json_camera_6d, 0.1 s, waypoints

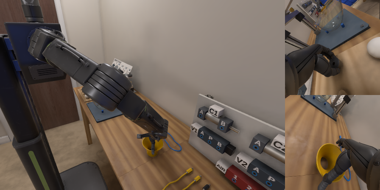R 46 245 718, -2 90 44, -4 -44 90, 81, tips 13 -30 91, 18 108 91, 3 109 93, -10 109 89, -25 104 71. L -387 -15 1305, -2 90 44, -74 -31 60, 31, tips 13 -17 104, 21 -60 105, 5 -60 106, -8 -34 49, -18 -34 44. Base. Camera 590, 2 -90 -44
{"right": {"position": [0.046, 0.245, 0.718], "rotation": [-0.999, 0.001, -0.046, -0.042, -0.443, 0.895], "gripper": 0.081, "thumb": [0.013, -0.030, 0.091], "index": [0.018, 0.108, 0.091], "middle": [0.003, 0.109, 0.093], "ring": [-0.010, 0.109, 0.089], "little": [-0.025, 0.104, 0.071]}, "left": {"position": [-0.387, -0.015, 1.305], "rotation": [-0.676, 0.315, -0.667, -0.737, -0.309, 0.601], "gripper": 0.031, "thumb": [0.013, -0.017, 0.104], "index": [0.021, -0.060, 0.105], "middle": [0.005, -0.060, 0.106], "ring": [-0.008, -0.034, 0.049], "little": [-0.018, -0.034, 0.044]}, "base": [0.000, 0.000, 0.000]}

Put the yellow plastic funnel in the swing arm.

{"right": {"position": [0.046, 0.245, 0.717], "rotation": [-0.999, 0.002, -0.045, -0.041, -0.443, 0.896], "gripper": 0.081, "thumb": [0.013, -0.030, 0.091], "index": [0.018, 0.108, 0.092], "middle": [0.003, 0.109, 0.093], "ring": [-0.011, 0.109, 0.089], "little": [-0.025, 0.104, 0.071]}, "left": {"position": [-0.388, -0.027, 1.300], "rotation": [-0.672, 0.311, -0.672, -0.741, -0.307, 0.598], "gripper": 0.017, "thumb": [0.015, -0.038, 0.099], "index": [0.019, -0.049, 0.103], "middle": [0.005, -0.047, 0.101], "ring": [-0.008, -0.034, 0.049], "little": [-0.018, -0.034, 0.044]}, "base": [-0.001, 0.000, 0.001]}
